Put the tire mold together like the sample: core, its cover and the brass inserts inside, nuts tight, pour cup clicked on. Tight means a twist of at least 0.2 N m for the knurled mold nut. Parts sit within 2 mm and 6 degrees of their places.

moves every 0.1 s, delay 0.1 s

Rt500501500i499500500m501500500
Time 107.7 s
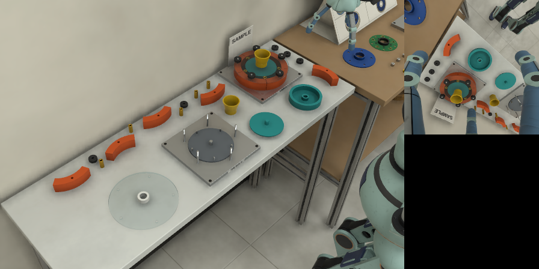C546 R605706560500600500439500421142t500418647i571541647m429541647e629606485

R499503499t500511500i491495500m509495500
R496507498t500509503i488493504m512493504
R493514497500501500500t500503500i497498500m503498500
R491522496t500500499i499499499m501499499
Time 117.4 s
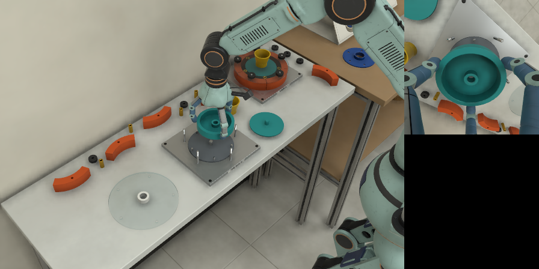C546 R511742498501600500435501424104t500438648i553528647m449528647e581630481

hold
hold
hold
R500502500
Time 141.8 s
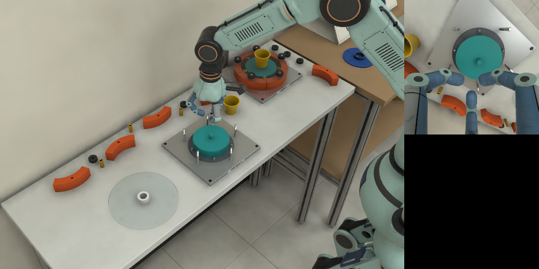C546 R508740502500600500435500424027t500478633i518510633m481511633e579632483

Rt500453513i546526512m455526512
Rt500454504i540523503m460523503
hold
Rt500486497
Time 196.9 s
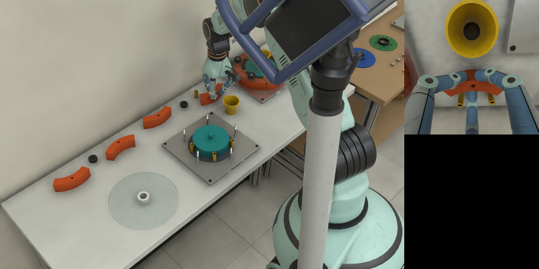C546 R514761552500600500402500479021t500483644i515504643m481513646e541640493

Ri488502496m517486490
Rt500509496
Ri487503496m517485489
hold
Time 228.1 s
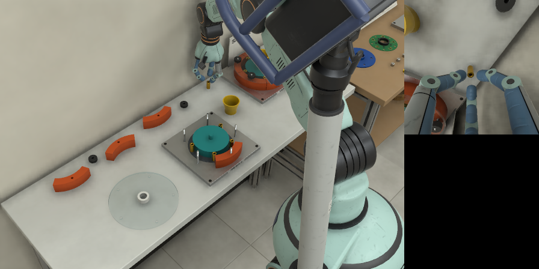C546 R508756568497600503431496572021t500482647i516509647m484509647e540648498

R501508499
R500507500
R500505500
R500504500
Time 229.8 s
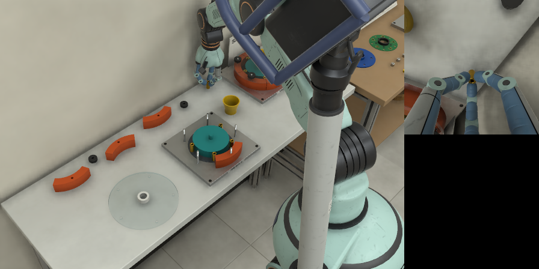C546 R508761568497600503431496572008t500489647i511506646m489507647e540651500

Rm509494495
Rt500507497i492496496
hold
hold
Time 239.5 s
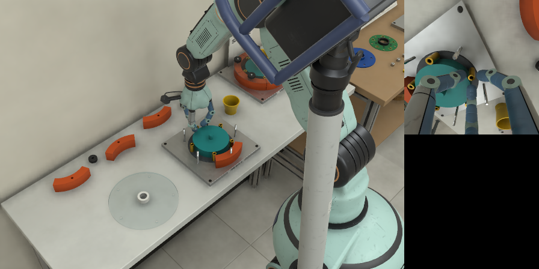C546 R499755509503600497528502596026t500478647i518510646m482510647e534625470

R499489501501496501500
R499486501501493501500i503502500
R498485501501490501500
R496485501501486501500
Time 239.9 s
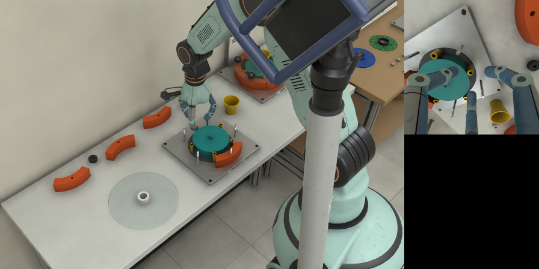C546 R498749510501600499521501598049t500468647i528516646m472516646e536622468

R494486502500484501500
R493489503500483500500
R492492504500482500500
R491496503500481500500
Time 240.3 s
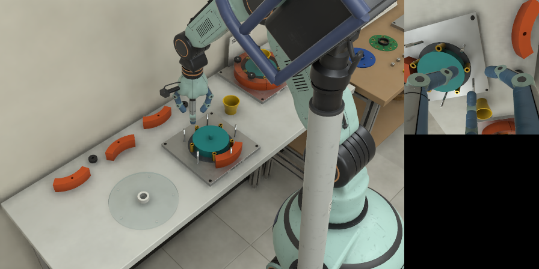C546 R495744511500600500496500600049t500468647i528516646m472516646e538620466

R491498503500481501500
R490499504500481500500
R490499504500481500500
R490499504500481500500
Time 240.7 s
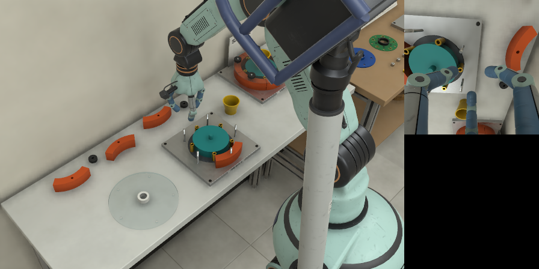C546 R491743512500600500468500595049t500468647i528516646m472516646e537621466

R492499504500481500500
R492499504500481500500
R491499504500481500500
R491498504500481500500
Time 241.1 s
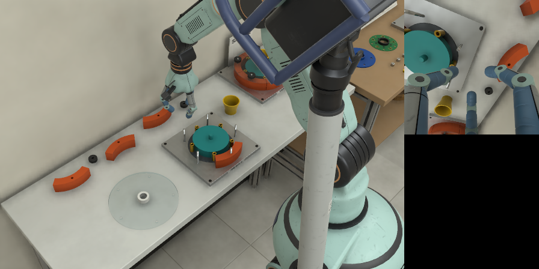C546 R487742514500600500442501582049t500468647i528516646m472516646e535623467

R491499503500481501500
R491500503500481501500
R491501503500481500500
R490501504500481500500
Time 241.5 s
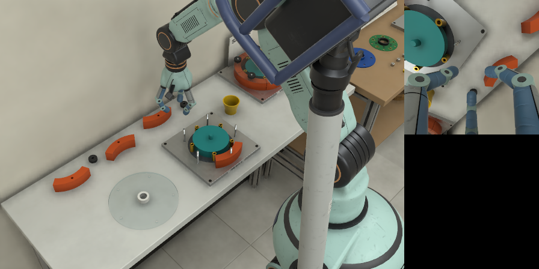C546 R484742515500600500421500562049t500468647i528516646m472516646e533625468

R490501504500482500500
R490503504500482500500
R490505504500481500500
R489505505501481500500
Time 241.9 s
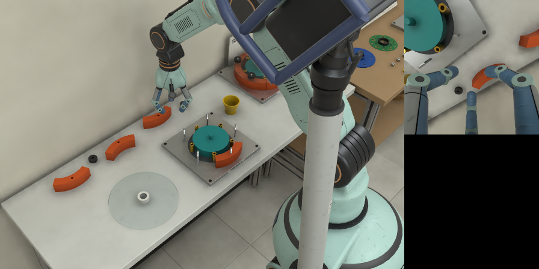C546 R479743517500600499407501537049t500468647i528516646m472516646e530627470

R489505505501481500500
R489507505500481500500
R489507506500482501500
R490508505500484501500
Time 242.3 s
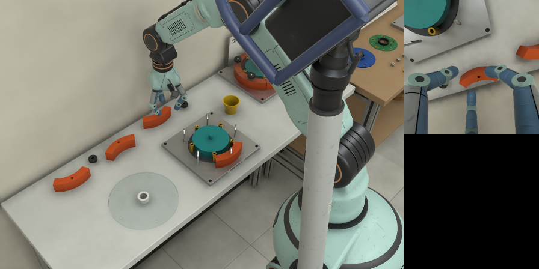C546 R474746519501600500400501509049t500468647i528516646m472516646e527631472

R492509505500486500500
R493509504500489500500
R494508504500492500500
R495508503500495500500
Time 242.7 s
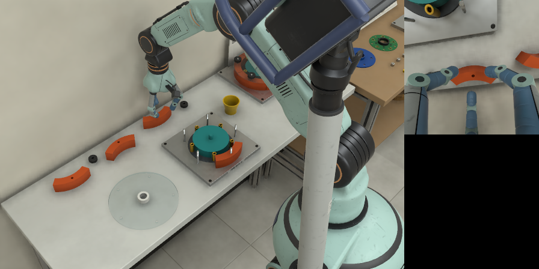C546 R471749521500600500401500490049t500468647i528516646m472516646e524636474

R496509502
R497508501
R498506501
R499503501
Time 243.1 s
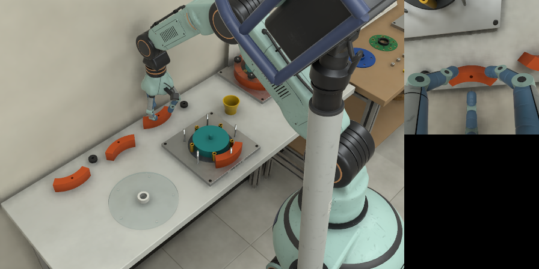C546 R470753522501600500401500487049t500468647i528516646m472516646e522639476

R500501501
R500501501500499500500
hold
hold
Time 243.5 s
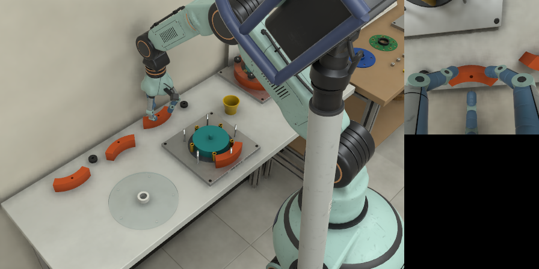C546 R469753523500600500401500486049t500468647i528516646m472516646e521639476

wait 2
R500502500
R500504501
R500506501
R499508501
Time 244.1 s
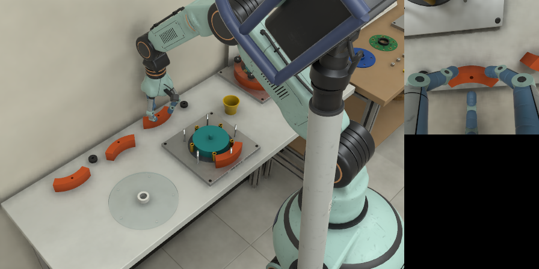C546 R469755523500600500401500486049t500468647i528516646m472516646e521640476

R499509500
R499508500
R500508500
R500507500
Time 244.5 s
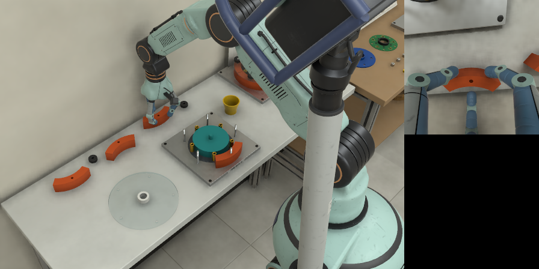C546 R469758523500600500401500486049t500468647i528516646m472516646e520642477

R501506499
R500504500
R500503500
R500502500
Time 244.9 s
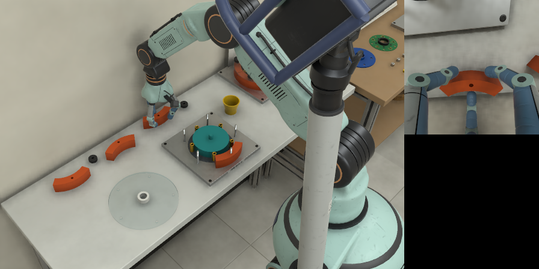C546 R469761523500600500401500486049t500468647i528516646m472516646e519643478

hold
hold
hold
Rt500513500i490494500m510494500
hold
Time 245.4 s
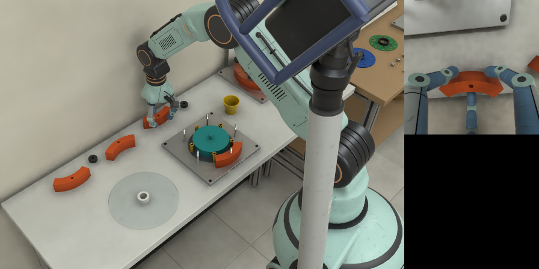C546 R469761523500600500401500486049t500468647i528516646m472516646e519644478

Rt500513499i490494500m510494500
Ri495497500m501499500
Rt500500499i495497500m498501500
Rt500503499i496498498m505496498
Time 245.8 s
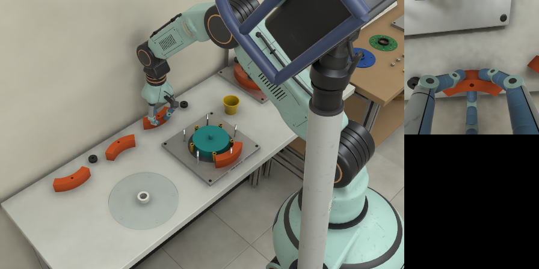C546 R469761523500600500401500486028t500480647i518510647m479513647e519644478

Rt500506497i493497496m511493495
Rt500510496i490495494m514492494
hold
Rt500508497
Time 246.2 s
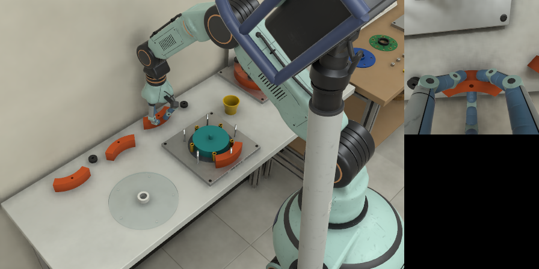C546 R469761523500600500401500486023t500482646i516508645m480512647e519644478

Ri492498497
hold
Rm512491495
hold
hold
Ri492499497m512491494
hold
hold
Ri491500497
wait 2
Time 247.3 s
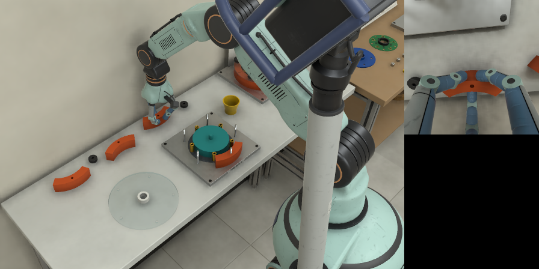C546 R469761523500600500401500486023t500483646i515508645m480513647e519644478

R500499500
R500498500
R500496500
R500494499i492500497m512490494
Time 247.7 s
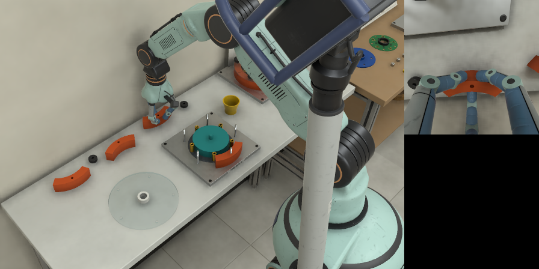C546 R469761523500600500401500486023t500483646i515508645m479513647e519643478

R501490498
R502486497
R503483497
R503479497
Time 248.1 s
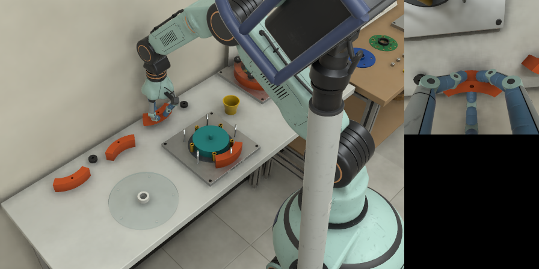C546 R470756522500600500401500486023t500483646i515508645m479512647e521641477

R506477494500502500500i493501498m513491494
R508475491500503500500
R508477487500505500500
R508482484500508500500
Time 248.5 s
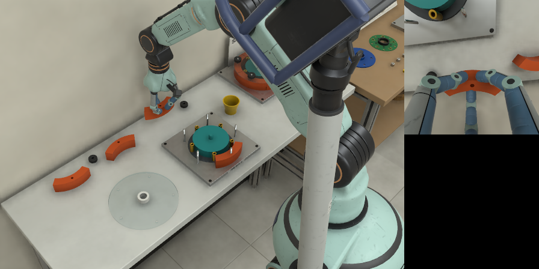C546 R472747520500600500401500488022t500484645i514508645m478512647e525633473

R509487481500512500500t500504498m515492493
R511491479500514500500
R512493477500516499500
R512495476499517499500
